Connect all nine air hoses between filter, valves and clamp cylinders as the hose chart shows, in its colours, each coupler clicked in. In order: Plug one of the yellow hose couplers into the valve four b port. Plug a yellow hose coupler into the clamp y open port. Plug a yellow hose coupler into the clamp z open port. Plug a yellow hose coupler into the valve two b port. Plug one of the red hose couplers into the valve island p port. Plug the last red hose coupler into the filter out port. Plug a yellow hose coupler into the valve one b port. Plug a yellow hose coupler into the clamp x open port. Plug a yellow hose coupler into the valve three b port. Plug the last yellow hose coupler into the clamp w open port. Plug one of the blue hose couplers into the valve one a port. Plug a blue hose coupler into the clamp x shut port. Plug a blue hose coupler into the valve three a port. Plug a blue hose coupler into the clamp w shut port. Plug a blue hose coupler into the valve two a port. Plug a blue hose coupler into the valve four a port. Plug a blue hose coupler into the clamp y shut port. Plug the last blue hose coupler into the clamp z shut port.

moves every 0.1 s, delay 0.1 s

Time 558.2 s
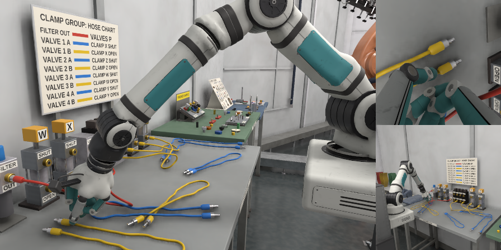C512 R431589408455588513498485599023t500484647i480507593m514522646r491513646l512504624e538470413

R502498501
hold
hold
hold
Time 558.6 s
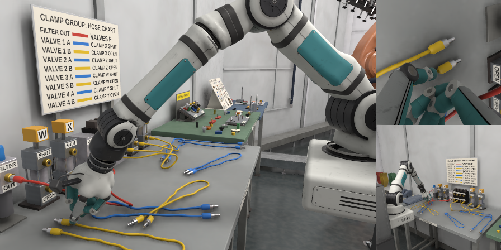C512 R431589408455588513498485599023t500484646i480507593m514522646r491513646l512504624e538469413

R500500500
R499501500500501500500
R498502500
R497503500499501500500
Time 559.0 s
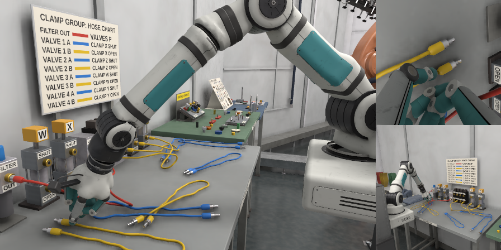C512 R431590408455588513499485599023t500484646i480507593m514522646r491513646l512504624e537470413

R498503500499501500500
R500503500500501500500
R501503500
R501503501
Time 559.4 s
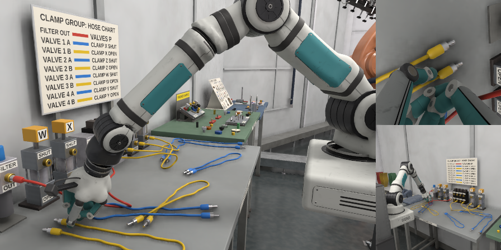C512 R430592407455588513501486599023t500484646i480507593m514522646r491513646l512504624e536472413

R501502501m501500500
R501501501
R501500500
Rt500501500
Rt500502499
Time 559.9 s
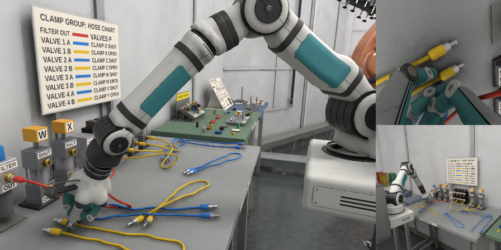C512 R430593407455588513500486599022t500484646i480507593m515521646r491513646l512504624e536473413

Rt500502499
Rt500502499
Rt500499501r499500501
R501500500t500498501
hold
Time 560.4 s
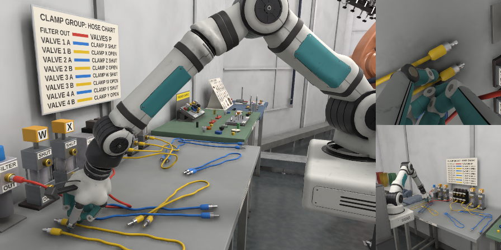C512 R430593407455588513501485599021t500486646i480507593m515521646r491513646l512504624e536473412

Rr498501501
Rt500501498r497501501
Rt500503496r496501501
Rt500510498r498499501
Rt500508501r504492499
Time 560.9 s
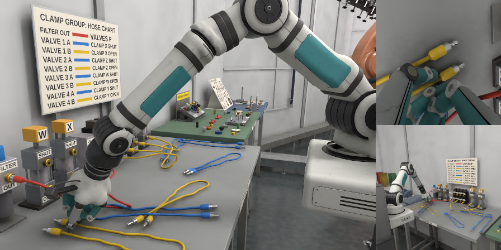C512 R430593407455588513501485599020t500487643i480507593m515521646r491513646l512504624e536473412

Rt500505502
hold
hold
hold
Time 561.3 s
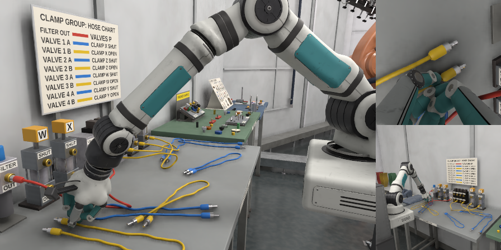C512 R430593407455588513501485599013t500493646i480507593m515521646r494509647l512504624e536473412

Rt500503499
hold
Rt500503498
hold
